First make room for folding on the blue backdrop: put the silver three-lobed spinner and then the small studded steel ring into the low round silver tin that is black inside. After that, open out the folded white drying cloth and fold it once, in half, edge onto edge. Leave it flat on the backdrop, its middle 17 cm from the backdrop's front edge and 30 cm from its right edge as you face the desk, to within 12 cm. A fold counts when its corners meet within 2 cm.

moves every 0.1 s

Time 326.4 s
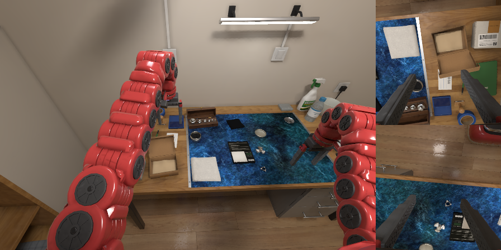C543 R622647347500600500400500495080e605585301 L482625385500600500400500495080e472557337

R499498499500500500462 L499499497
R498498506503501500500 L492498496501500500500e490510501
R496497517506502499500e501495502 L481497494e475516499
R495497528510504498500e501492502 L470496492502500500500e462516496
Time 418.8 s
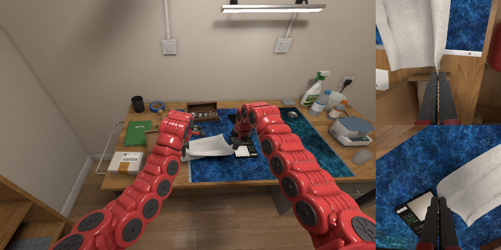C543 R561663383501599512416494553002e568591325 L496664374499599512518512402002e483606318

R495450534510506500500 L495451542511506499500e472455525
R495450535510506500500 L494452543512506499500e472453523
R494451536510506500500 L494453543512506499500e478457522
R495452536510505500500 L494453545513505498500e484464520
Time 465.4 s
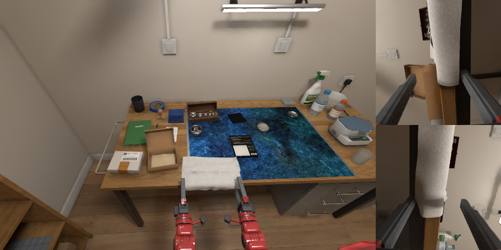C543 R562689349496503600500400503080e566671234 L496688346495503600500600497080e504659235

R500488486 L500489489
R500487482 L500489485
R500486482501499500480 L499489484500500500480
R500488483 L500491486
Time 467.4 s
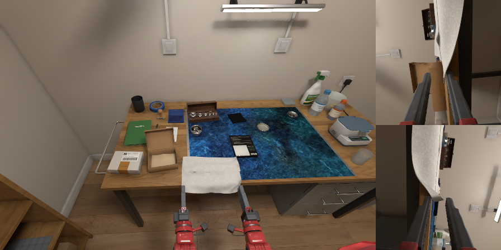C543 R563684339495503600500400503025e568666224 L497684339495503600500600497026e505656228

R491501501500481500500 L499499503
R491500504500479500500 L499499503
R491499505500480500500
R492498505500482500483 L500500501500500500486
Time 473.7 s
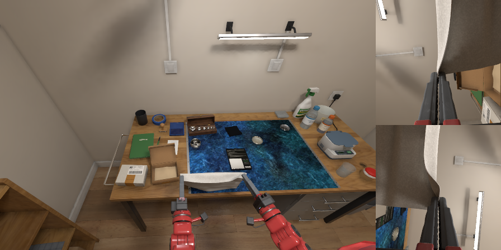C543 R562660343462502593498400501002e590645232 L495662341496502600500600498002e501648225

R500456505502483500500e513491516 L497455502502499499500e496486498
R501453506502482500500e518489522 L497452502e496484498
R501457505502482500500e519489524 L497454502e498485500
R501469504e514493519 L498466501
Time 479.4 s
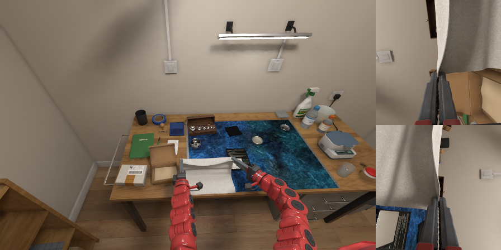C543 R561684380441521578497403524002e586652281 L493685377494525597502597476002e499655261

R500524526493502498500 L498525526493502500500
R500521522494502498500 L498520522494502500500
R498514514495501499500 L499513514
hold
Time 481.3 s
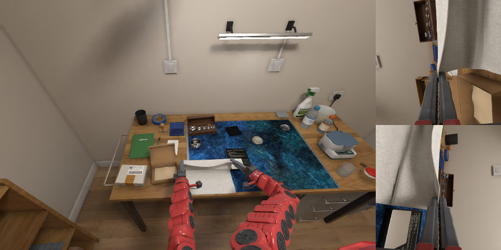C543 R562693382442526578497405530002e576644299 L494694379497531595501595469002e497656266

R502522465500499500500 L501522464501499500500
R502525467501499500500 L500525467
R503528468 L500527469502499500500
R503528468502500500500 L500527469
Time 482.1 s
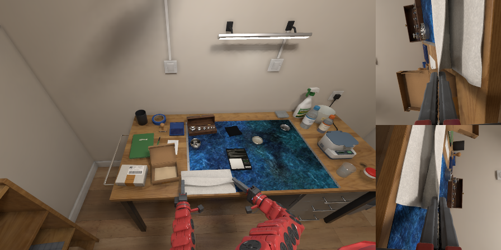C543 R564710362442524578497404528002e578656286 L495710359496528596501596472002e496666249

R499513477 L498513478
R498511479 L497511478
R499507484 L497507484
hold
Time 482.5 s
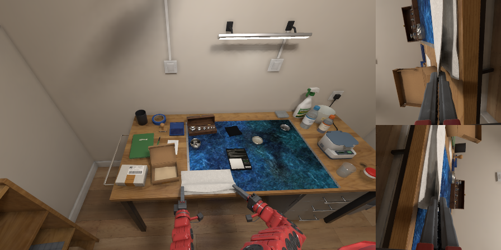C543 R563714355442524578497404527002e578659282 L494714352496528596501596472002e495668244

L499501496500499500500
hold
hold
hold
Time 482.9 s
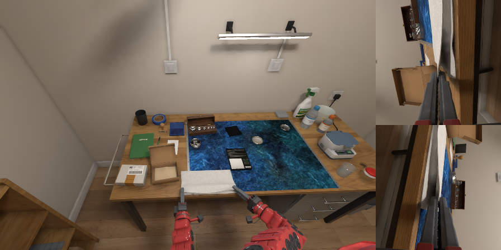C543 R563714355442524578497404527002e579659282 L494714351495528596502596472002e495668244

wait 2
R500500497 L500499498
R500500496500500500520 L501499497500500500520
R500496497 L501495498
R499490500500500500524 L501490500500500500524
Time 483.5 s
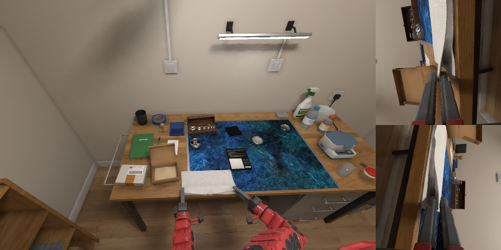C543 R564714354442524578497404527012e579659282 L495714351495528596501596472014e495668243

R499489500 L500489500
R499491499 L500492498
R501496496 L500497493
R505499492 L500500489
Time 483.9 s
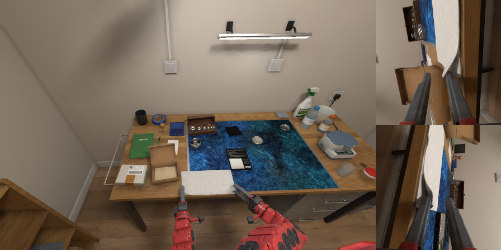C543 R564712353442524578497404527026e578656284 L495712350495528596502596472026e496667242

R508501488 L500502486
R509502485 L500502484
R511502482 L500502481
R511501480 L500501479
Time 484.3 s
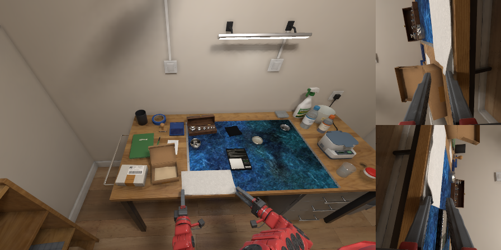C543 R567713349442524578497404527026e580658281 L495713345495528596501596472026e496667238

R508500484 L500500483
R504499490 Le495503491
hold
Le488507498
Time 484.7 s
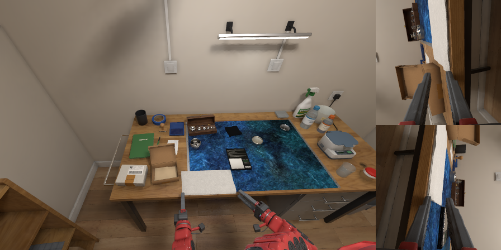C543 R569713346442524578497404527026e582658278 L495713342495528596502596472026e495667234

hold
Le486507498
hold
Le486507499
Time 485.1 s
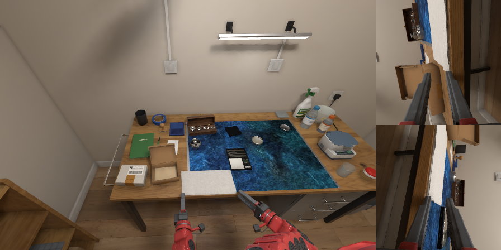C543 R569713346442524578497404527026e582658278 L495713342496528596501596472026e491669233

hold
Le485508500
hold
Le483507501
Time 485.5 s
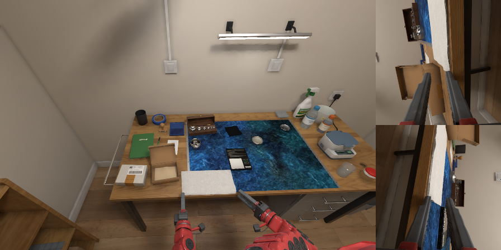C543 R569713346442524578497404527026e582658278 L495713342496528596501596472026e487671233

Le483507502
Le480508504
Le481507505
R500498499500500500540 L500499499500500499524e480506506
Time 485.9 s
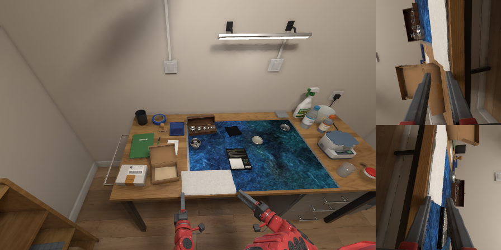C543 R569713346442524578497404527026e582658278 L495713342496528596501596472026e482674234

R505492497499500499540 L496498489e481504496
R511482494498500499540 L492496476500499500500e484500481
R514470499496500499540 L482491468500497500500
R511461507493500500532 L474484470501495500500
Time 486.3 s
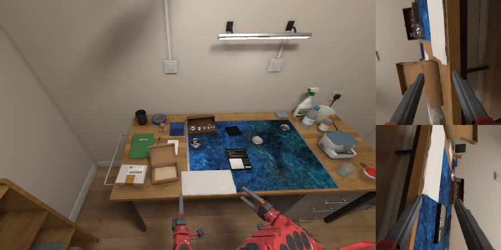C543 R573708345443527577496405530065e582653281 L493711335495528596502596472050e476674229

R506461513492500500500e491463521 L471481477501494500500
R500467514493500501500e485475514 L473483484501494500500
R499475511494500501500e480493503 L478485489501495500500
R501476512496500500500e482498501 L482488490501496500500
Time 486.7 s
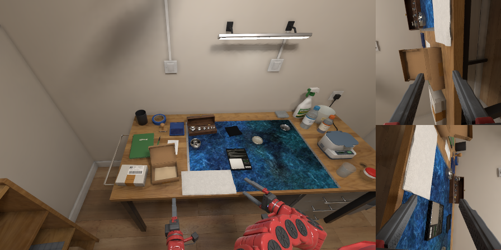C543 R573698349442533575497408538075e578644286 L485707330490529595504596472050e475671221

R503477511496500499500e486500501 L482487491501496501500
R502481510 L477483488501495500500
L472481486501493500500
R500495502 L476485487
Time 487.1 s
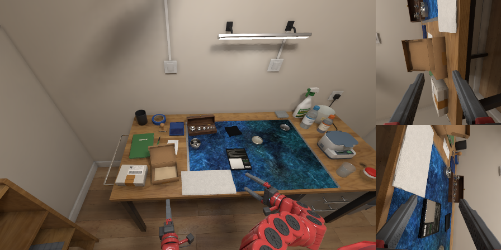C543 R574693352443535574496409541075e575643286 L478702326484528595505596472050e476668216

hold
hold
hold
hold
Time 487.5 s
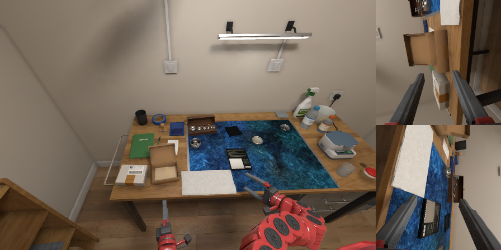C543 R574693352443535574496409540075e575643286 L475700325483528595506596473050e476666214

hold
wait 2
R500499498 L501499499
hold
hold
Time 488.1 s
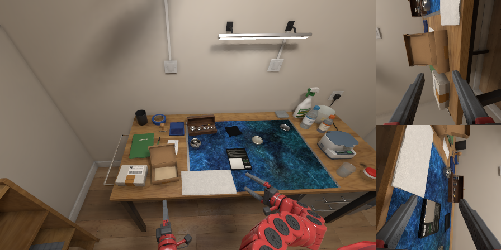C543 R574693352443535574496409540075e575643286 L475700325482527595506596473050e476666214

hold
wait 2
R499499500501499500500
R498500501501499499500 L500499499
R497501503502498497500
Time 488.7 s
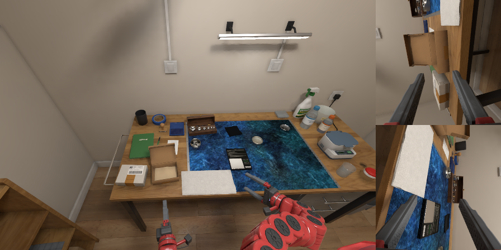C543 R574693352442535574495408540075e575643286 L476700325482527595506596473050e476666214

R495502504503497495500
R493504506504496493500
R491505508505495492500
R489506510507494491500
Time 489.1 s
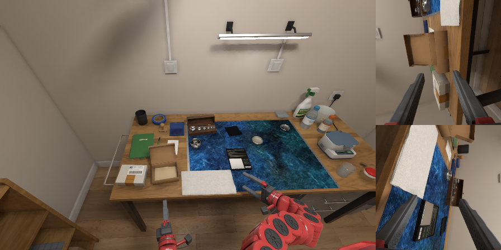C543 R572694355441536573487407535075e575644287 L476700325482527595506596473050e476666214

R487506512508493490500
R484506513509492489500
R482506515510491487500e497503506
R480508516512490485500e497503506
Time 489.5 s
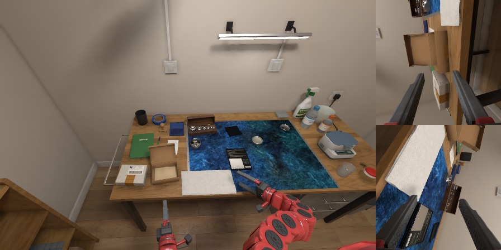C543 R567697359439536570472407524075e574646288 L476700325482527595506596473050e476666214

R477507518513489484500
R474506519515489484500
R471505520516488483500
R468504520518488482500
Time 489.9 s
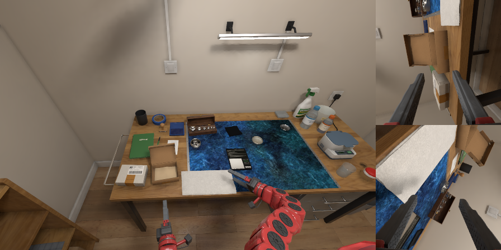C543 R559699366436535568454411503075e573648289 L476700325482527595506596473050e476666214

R465502522520488482500e491506507
R462500522521488481500
R460497523523488481500
R458494522524488481500
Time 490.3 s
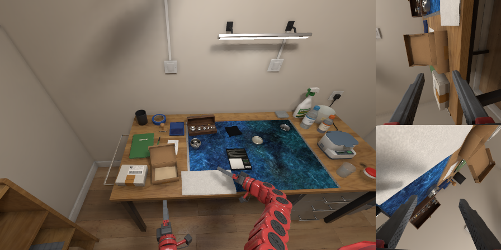C543 R546700373433533567439425476075e570650291 L476700325482527595506596473050e476666214

R460493520524489482500
R462491517524491484500e496510499
R469492512522494486500e499511493
R471492506520496489500
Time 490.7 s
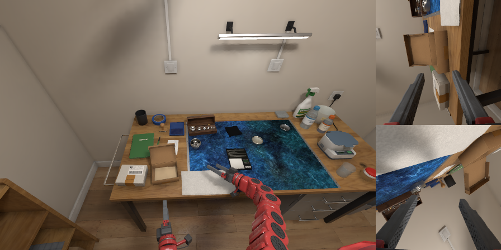C543 R535698379432527568431446452075e569653291 L476700325482527595506596473050e476666214

R478495498517499492500
R483499490514502495500
R485501484511504497500
R486502479508505499500
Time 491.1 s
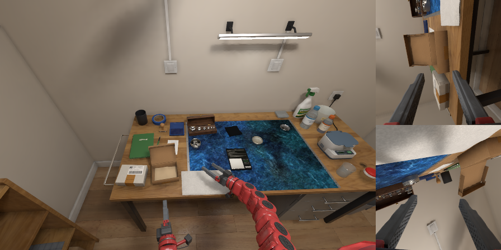C543 R528698376435521573427459446075e571658284 L476700325483527595506596473050e476666214

R489502478506507501500
R495499483503511503500e505512468
R504496494500517504500e502508473
R514492508495522505500e499501483
